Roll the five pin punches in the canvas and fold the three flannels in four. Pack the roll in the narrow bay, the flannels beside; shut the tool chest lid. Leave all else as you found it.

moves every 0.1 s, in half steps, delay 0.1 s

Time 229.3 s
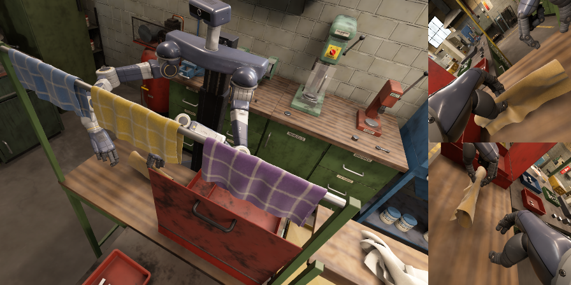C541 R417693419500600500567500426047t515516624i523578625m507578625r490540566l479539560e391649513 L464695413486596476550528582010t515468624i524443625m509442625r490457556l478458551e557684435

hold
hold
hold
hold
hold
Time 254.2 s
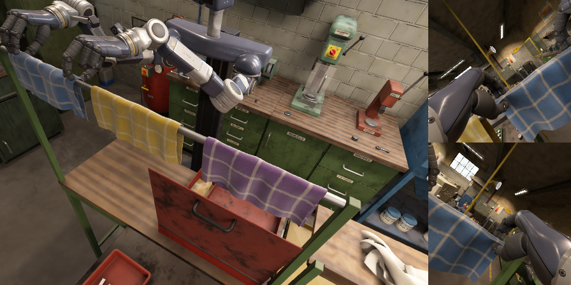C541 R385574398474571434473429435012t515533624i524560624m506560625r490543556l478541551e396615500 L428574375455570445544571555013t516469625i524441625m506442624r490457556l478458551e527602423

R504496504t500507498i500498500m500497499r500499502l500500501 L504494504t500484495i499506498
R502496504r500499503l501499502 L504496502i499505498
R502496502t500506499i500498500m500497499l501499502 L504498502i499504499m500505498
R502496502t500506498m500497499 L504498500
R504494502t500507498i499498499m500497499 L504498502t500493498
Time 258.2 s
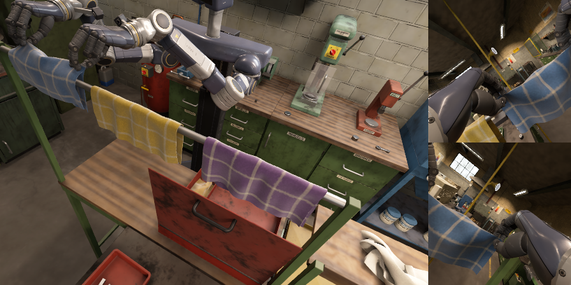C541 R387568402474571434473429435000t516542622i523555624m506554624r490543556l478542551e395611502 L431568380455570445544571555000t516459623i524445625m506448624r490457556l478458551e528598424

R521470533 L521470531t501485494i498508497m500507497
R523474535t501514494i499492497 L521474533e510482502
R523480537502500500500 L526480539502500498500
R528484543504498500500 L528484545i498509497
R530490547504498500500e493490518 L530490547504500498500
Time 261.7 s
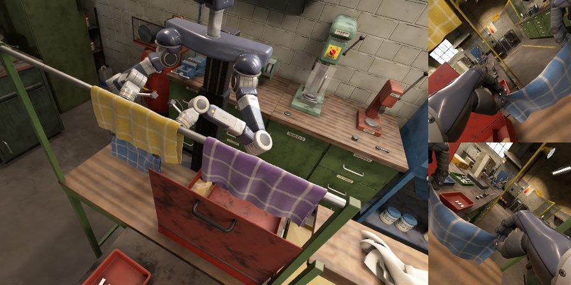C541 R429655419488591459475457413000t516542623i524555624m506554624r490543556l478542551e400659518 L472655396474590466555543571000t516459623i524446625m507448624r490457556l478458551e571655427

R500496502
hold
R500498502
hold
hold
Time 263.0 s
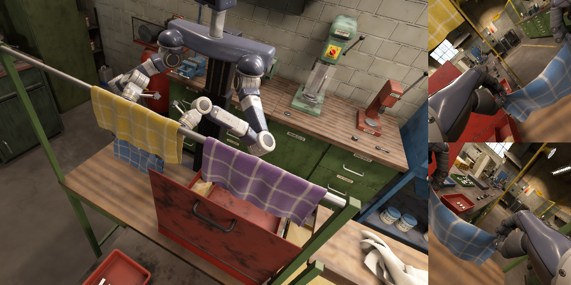C541 R436655415489590459475457413000t516542623i524555624m506554624r490543556l478542551e409659513 L479655393474590466556543571000t516459623i524446625m507448624r490457556l478458551e580654423

B500554500
B500559500
B500561500
B500562500
B500560500
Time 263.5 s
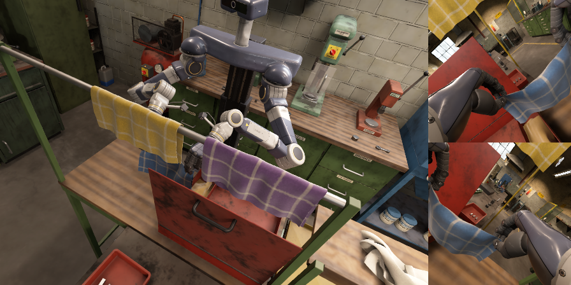C541 R469655399488590459475457413000t516542623i524555624m506554624r490543556l478542551e437659499 L512655376474590466555543571000t516459623i524446625m507448624r490457556l478458551e608654408

B500555500
B500547500
B500538500
B500528500
B500516500
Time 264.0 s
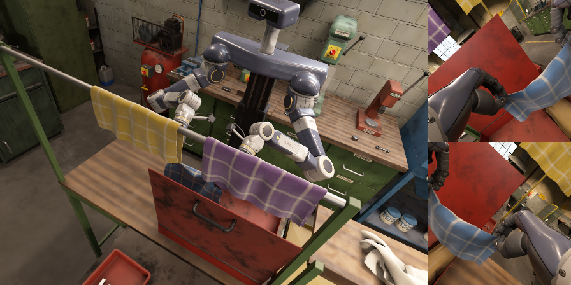C541 R488655389488591459475458413000t516542623i524555624m506554624r490543556l478542551e459659489 L531655367473590467555543572000t516459623i524446625m507449624r490457556l478458551e629654397

hold
hold
B500500500
hold
R506498498 L506500498
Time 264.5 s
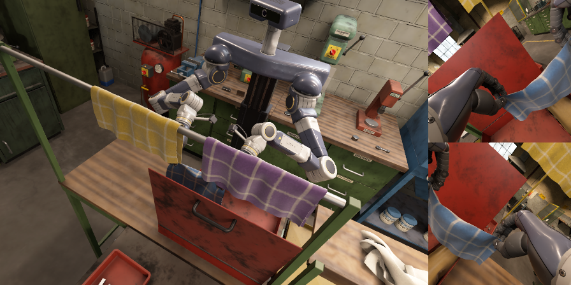C541 R488655389489590459475457413000t516542623i524555624m506554624r490543556l478542551e460659488 L531655367474590466556543571000t516459623i524446625m507449624r490457556l478458551e631654397

R494502494 L494504494
R476508489502500500500 L476508491502500500500
R457516484 L459514486502500498500
R447520478502500498500 L447518480502500498500
R445524476504500498500 L443520476502500498500
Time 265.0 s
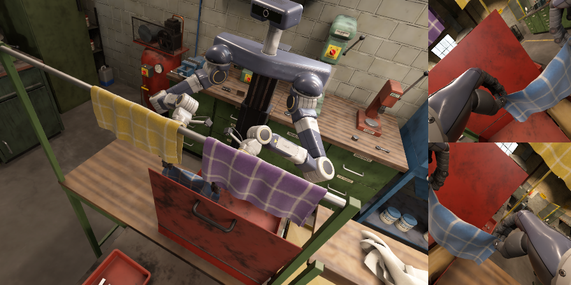C541 R479659384489592461475460412000t516542623i524555624m506554624r490543556l478542551e460659490 L522659362475591468556540572000t516459623i524446625m507449624r490457556l478458551e624654395

R447522476 L445520474502500498500
R449520476502500500500e492490502 L447520474502500498500e454484490
R449520476502500500500 L449520478502500498500
R457516482502500500500 L459514484
R471510487 L471510487500500500500
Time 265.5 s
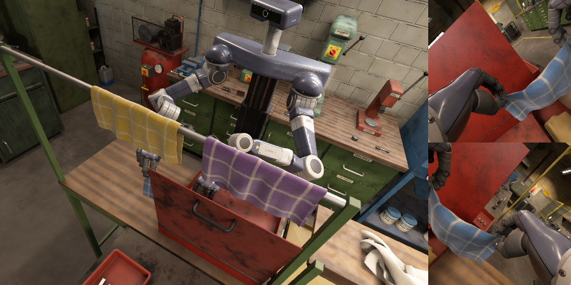C541 R466664378490593464475462411000t516542623i524555624m506554624r490543556l478542551e458657491 L509664356477593470557538573000t516459623i524446625m507449624r490457556l478458551e612651393

R488504494 L488504494
R498500500500500500500
L502498502
hold
hold
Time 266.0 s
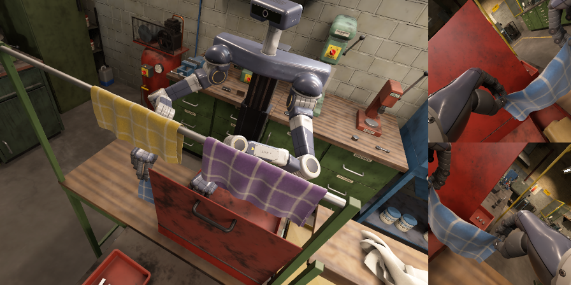C541 R464665377490593464475462411000t516542623i524555624m506554624r490543556l478542551e458657491 L507665355477593470557538573000t516459623i524446625m507449624r490457556l478458551e610650393

hold
R504498500
hold
R504498502
hold
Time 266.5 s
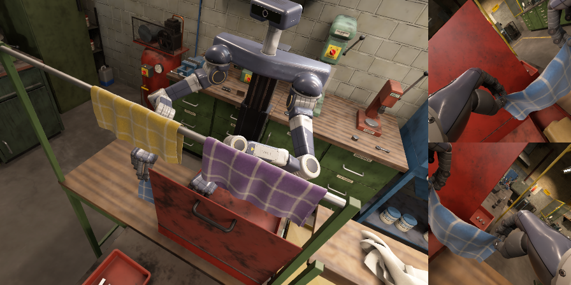C541 R465665377490593464475462411000t516542623i524555624m506554624r490543556l478542551e458657490 L507665355477593470557538573000t516459623i524446625m507449624r490457556l478458551e610651393

R502500502
hold
hold
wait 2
R504504506 L506504506
R508512512 L508512510
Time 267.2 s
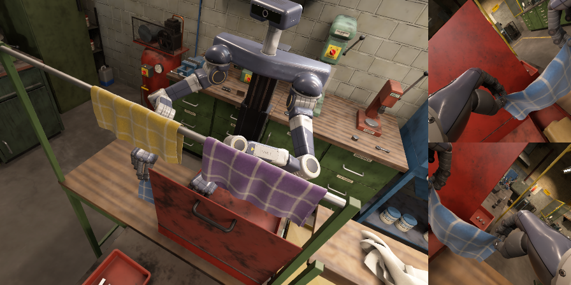C541 R465666377490593464475463411000t516542623i524555624m506554624r490543556l478542551e459658491 L507665356477593470557538573000t516459623i524446625m507449624r490457556l478458551e610651393

R511520518498500500500 L513520516498500502500
R513526522 L515526521
R513528524498500502500 L515530523
R513528524496500502500e513526526 L515528523498500502500e516520511
R513532524e515526529 L515528523
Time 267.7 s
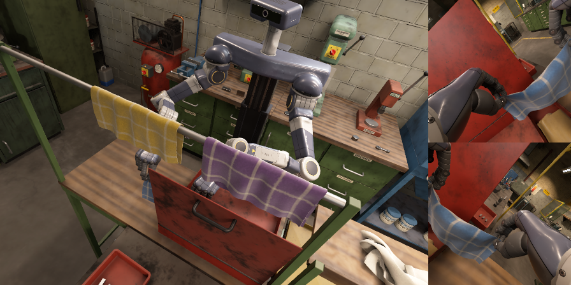C541 R467672382489592462475461411000t516542623i524555624m506554624r490543556l478542551e462665497 L510672360476592469556539573000t516459623i524446625m507449624r490457556l478458551e614657396

R513534526498500500500e519528529 L515526525498500502500
R513532528 L513526528
R513532528498500502500 L513528526498500500500
R515530525 L513528526498500500500
R515530525498500500500 L515526527498500502500
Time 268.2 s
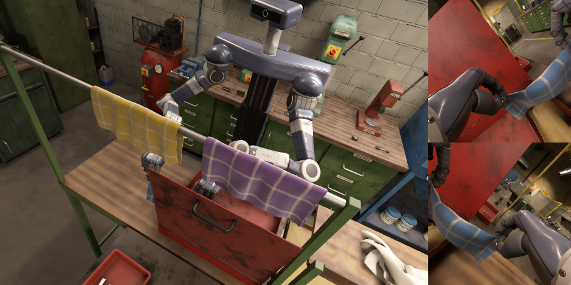C541 R470681389489591460475458412000t516542623i524555624m506554624r490543556l478542551e469673506 L513680367475591467556541572000t516459623i524446625m507449624r490457556l478458551e619664401

R513532528498500500500 L515526525498500502500
R515532527496500500500 L513526528498500502500
R515532525e533524533 L513526526496500502500
R515532525498500502500e531520531 L513526526
R515532523498500502500e535522531 L513526526498500502500
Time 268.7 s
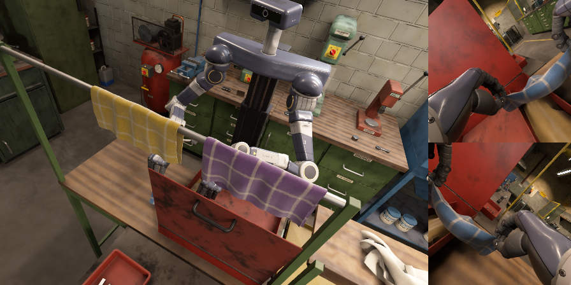C541 R474690395488590458475456414000t516542623i524555624m506554624r490543556l478542551e478681515 L517687373473590465555544571000t516459623i524446625m507448624r490457556l478458551e623671408

R515534523496500500500e539522531 L511524526498500502500
R515532525496500500500e539518533 L511524526496500502500
R515532525e539514533 L511524526496500502500
R515532523498500502500e537510531 L511524526496500502500
R515532523496500502500e533508531 L511524526
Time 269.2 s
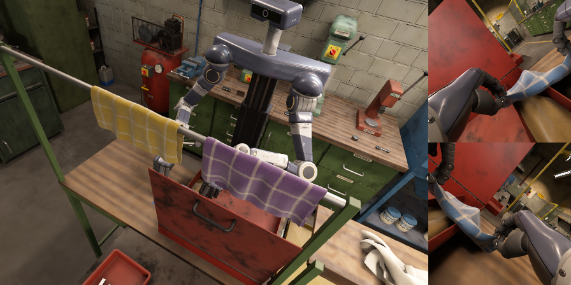C541 R478699402488588455476453415000t516542623i524555624m506554624r490543556l478542551e490685524 L520694380471588462554548569000t516459623i524446625m507448624r490457556l478458551e627677415

R517532525496500500500e527504533 L513522528498500502500
R517528527496500500500e515498535 L515520527498500502500
R519522529e503490536 L515516529496500502500e519512523
R519518531498500500500e497486534 L515514531e519510521
R519514531498500500500e497484534 L515510533498500502500e517510521
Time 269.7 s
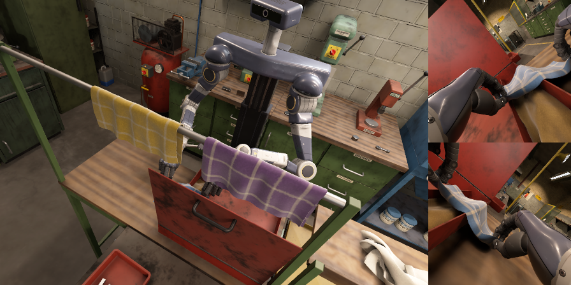C541 R482707408486586452476450417000t516542623i524555624m506554624r490543556l478542551e494684534 L523699387469586460553551568000t516459623i524446625m507448624r490457556l478458551e632681422

R519512533498500502500e493484534 L517508535498500502500e517508519
R519510533e479476533 L517506535498500502500
R519510533498500500500e467470529 L517506533
R517508527e471472521 L513504526498500500500
R511504520e478480513 L511504520
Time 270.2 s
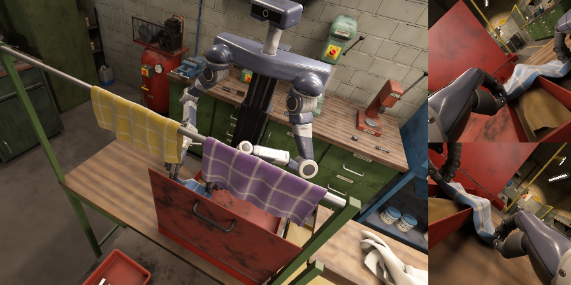C541 R487710417486585450477448418000t516542623i524555624m506554624r490543556l478542551e489678543 L527702396468585458552553567000t516459623i524446625m507448624r490457556l478458551e636682427

R506502510e488490506
Re494498500
hold
hold
hold
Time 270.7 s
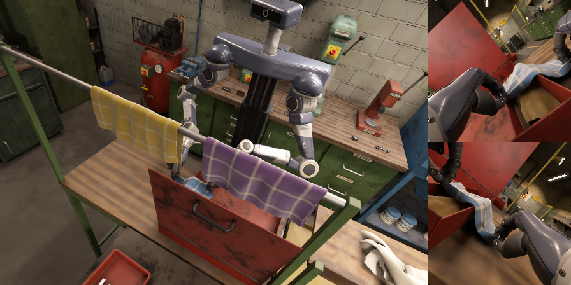C541 R488711419486585450476448418000t516542623i524555624m506554624r490543556l478542551e488677543 L528702398468585458553553567000t516459623i524446625m507448624r490457556l478458551e636682427

R502498502498500500500
hold
L502500502
hold
hold
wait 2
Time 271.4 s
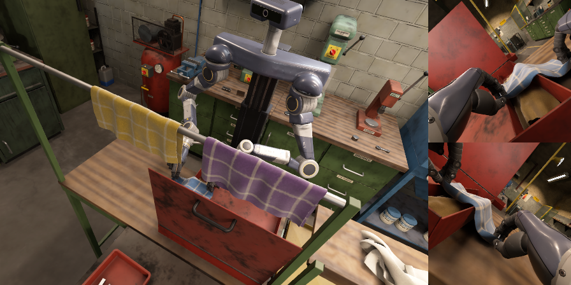C541 R488710419486585449476447419000t516542623i524555624m506554624r490543556l478542551e488677544 L528702398468585458553553567000t516459623i524446625m507448624r490457556l478458551e636682427

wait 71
R502500502e490496498 L504498502
R504500502e486494497 L508500502
R508500504e490494498 L514500499
R510498504e492496498 L516500499
R510498504e492496498 L518500499
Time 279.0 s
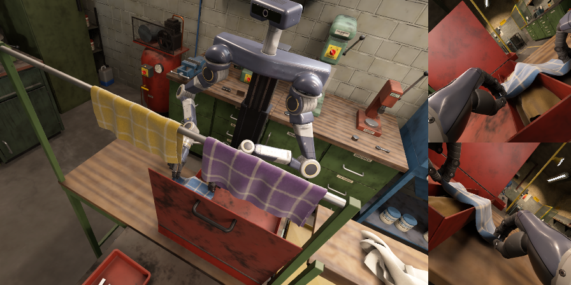C541 R489711419486585449476447419000t516542623i524555624m506554624r490543556l478542551e486676543 L530702398468585458552553567000t516459623i524446625m507448624r490457556l478458551e639681426

R510498504e490496496 L516498501
R508500504e490496496 L514498501
R506500502e490496496 L510500502
hold
hold
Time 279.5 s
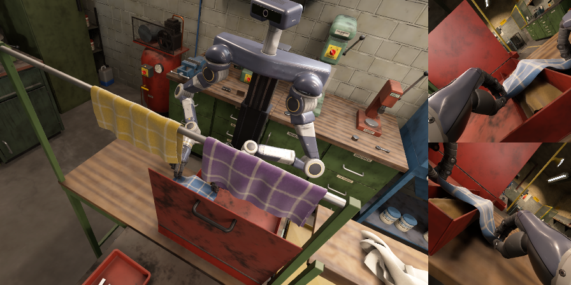C541 R491711419486585449476447419000t516542623i524555624m506554624r490543556l478542551e484675543 L533702397468585458552553567000t516459623i524446625m507448624r490457556l478458551e642679425

hold
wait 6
R502500504 L504500502t501484493
R504500508t500508497i499496499m500497498r500499502l500499501e490492500 L504500504t501489496i499505498m499504498r500501502l501501502
R504500508t499497500i500503500m500504500r500499504l501498506e484490499 L504500506t500501500i500497500m499495500r500501503l501503504
R502500508t499491502i500506501m500507501r500499506l500499505e486490499 L504500508t499506501i500495500m500493501r500501506l500501505
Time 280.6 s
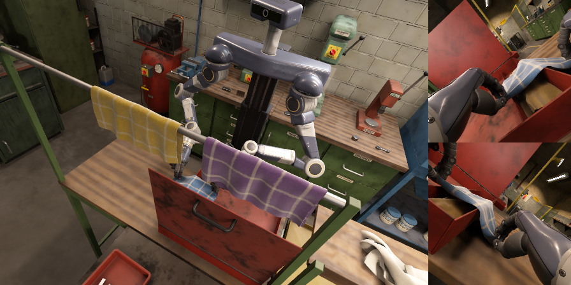C541 R492711420486585449476447419000t516542623i524555625m506554624r490542557l478541552e482674543 L534702398468585458553553567000t516459623i524446625m506448624r490458557l478459552e642679425

R502500508t499485502i500511501m500512502r500499504l500499504e488492500 L506500506t499514501i500488500m500486501r500501505l500501504
R502500506m500509501e490492498 L506500506
R502500504t500494500i500505500r500500502l500500502 Lt500507500i500494500m500493500r500500502l500500502
Rt500499500i500501500m500501500l500500502 Lm500499500r500500502l500500502
Rr500500502
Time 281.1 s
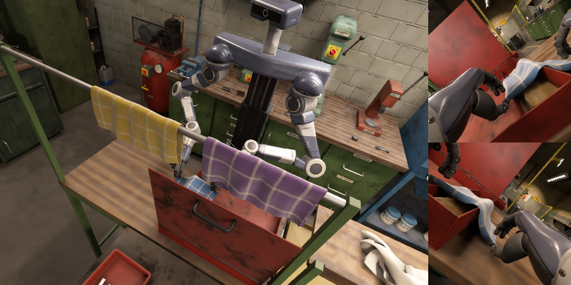C541 R492711421486585449476447419024t515528624i524566626m506566625r490541564l478540558e480672543 L534703399468585458553553567023t515472624i524434625m506434625r490459564l478460558e643679425

Rr500500502 Lr500501503l501501502
Rr500499502l501499501
hold
R502498502
R502490506e484490497 L502490504502502500500
R504482510502498500500t500499500i500501500e468478495 L504480506504504498500t500501500i500499500m500499500
R505472514504498500500e456464494 L504468508506508494500
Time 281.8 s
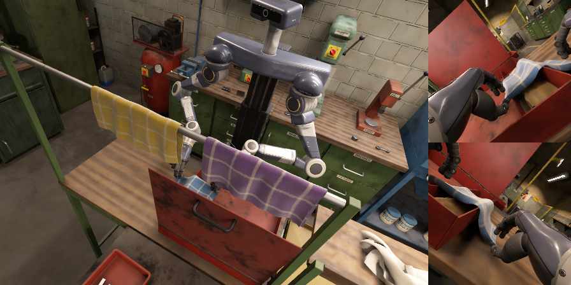C541 R492710422486585449476447418023t515528624i524566626m506566625r490540566l479539559e477670543 L535701399468585459553552567023t515472624i524434625m506434625r490460566l479461560e643679425

R501464518506498500500m500501500e450454492 L502462510510510492500
R499466516506498500500t500499500e456458494 L496466510510518492500
R496474510504496498500t500499500i500501500m500502500e468466495 L488474504508524490500
R494478506504496498500m500501500 L484480499506530490500
R494482506504496500500t500499500i500501500m500501500 L480482497506532490500
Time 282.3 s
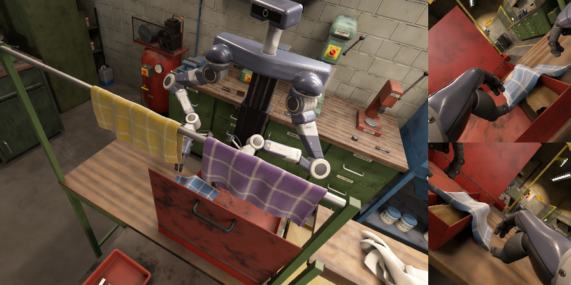C541 R491702425488587453478451415026t515526624i524567626m506568626r490540566l479539559e466659541 L533694401470591471568542560025t515473624i524433625m506433625r490460566l479461560e643671415

R492484506504498500500 L478484495506532490500
R492486506506498500500t500499500i500501500m500501500 L476486495506532490500
R492484506506496500500t500499500 L474486495508534490500
R490484506504496500500t500499500i500501500m500501500 L474486495508534490500m500499500
R490484504504496498500t500499500 L474486495506532490500
